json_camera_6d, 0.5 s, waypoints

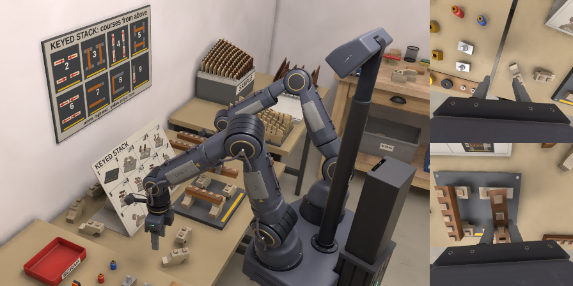R 19 105 1735, -7 86 51, 33 -46 82, 29. L -174 298 1320, -6 86 51, 22 -49 84, 50. Base. Camera 1105, 6 -85 -52
{"right": {"position": [0.019, 0.105, 1.735], "rotation": [-0.942, -0.222, 0.252, 0.329, -0.465, 0.822], "gripper": 0.029}, "left": {"position": [-0.174, 0.298, 1.320], "rotation": [-0.975, -0.159, 0.156, 0.215, -0.491, 0.844], "gripper": 0.050}, "base": [0.000, 0.000, 0.000]}

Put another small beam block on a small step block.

{"right": {"position": [0.008, 0.127, 1.735], "rotation": [-0.900, -0.269, 0.343, 0.432, -0.440, 0.787], "gripper": 0.000}, "left": {"position": [-0.174, 0.299, 1.320], "rotation": [-0.975, -0.159, 0.156, 0.215, -0.491, 0.844], "gripper": 0.050}, "base": [0.000, 0.000, 0.000]}
